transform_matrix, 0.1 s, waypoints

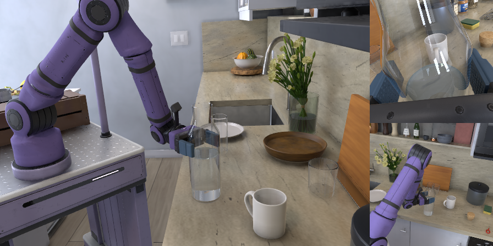R 724 249 165, 100 0 -1, 0 -100 0, 89. Camera 1348 -311 511, -74 59 -31, 64 77 -6
matrix: 0.006 0.000 1.000 0.724 0.002 -1.000 0.000 0.249 1.000 0.002 -0.006 0.165; gripper: 0.089

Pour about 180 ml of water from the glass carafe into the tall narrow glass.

matrix: 0.008 0.003 1.000 0.724 0.000 -1.000 0.003 0.250 1.000 0.000 -0.008 0.171; gripper: 0.075
